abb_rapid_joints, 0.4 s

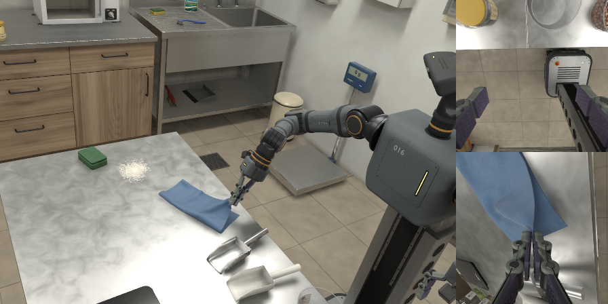R joints -3 62 132 50 -82 144, 469 -306 68, 48 2 -87, -84 30 -46, 2. L joints 0 137 117 134 -71 19, 401 337 239, 0 0 -100, 0 -100 0, 106. Torso joints 692. Camera 1118 483 900, -50 -67 -54, -84 52 14
T_ROB_R: MoveAbsJ [-3.3,62.2,131.7,49.8,-81.6,143.6], vmax, fine, tool0;
T_ROB_R: g_MoveTo 1.7;
T_ROB_L: MoveAbsJ [0.4,137.5,117.0,134.3,-70.9,19.0], vmax, fine, tool0;
T_ROB_L: g_MoveTo 106.0;
Set_torso [692.0];

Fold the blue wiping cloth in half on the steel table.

T_ROB_R: MoveAbsJ [-10.2,51.8,136.5,32.9,-84.2,142.0], vmax, fine, tool0;
T_ROB_R: g_MoveTo 0.0;
